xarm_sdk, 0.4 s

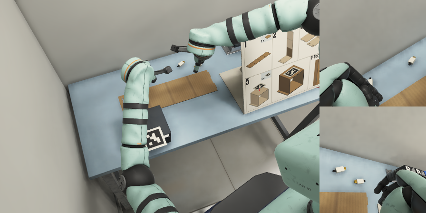R 579 -157 102, -9 15 -98, 53 -83 -17, 25, tips 13 14 90, 14 66 91, 5 36 63. L 630 -6 89, -15 -32 -94, -97 23 8, 0, tips 18 -37 67, 15 -40 105, 5 -37 63. Base. Camera 150 275 872, 42 -26 -87, -56 -83 -2
right.set_servo_cartesian([578.6, -156.9, 102.4, -170.0, -0.1, 32.8])
right.set_gripper_position(260)
right.move_thumb(13.2, 13.8, 90.1)
right.move_index(13.6, 65.8, 91.3)
right.move_middle(4.9, 36.5, 62.8)
left.set_servo_cartesian([630.3, -5.7, 88.8, 175.0, -19.9, -101.7])
left.set_gripper_position(0)
left.move_thumb(17.7, -37.2, 67.3)
left.move_index(14.8, -39.9, 104.6)
left.move_middle(4.9, -36.6, 62.5)
base.move(0.0, 0.0, 0.0)

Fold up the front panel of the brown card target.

right.set_servo_cartesian([565.8, -152.8, 83.1, -170.0, -0.1, 31.9])
right.move_thumb(13.2, 13.6, 90.1)
right.move_index(13.6, 65.9, 91.4)
right.move_middle(4.9, 36.5, 63.0)
left.set_servo_cartesian([615.6, 1.3, 23.6, 175.0, -19.9, -103.4])
left.move_thumb(17.6, -37.4, 67.4)
left.move_index(14.9, -39.4, 104.6)
left.move_middle(4.8, -36.6, 62.4)
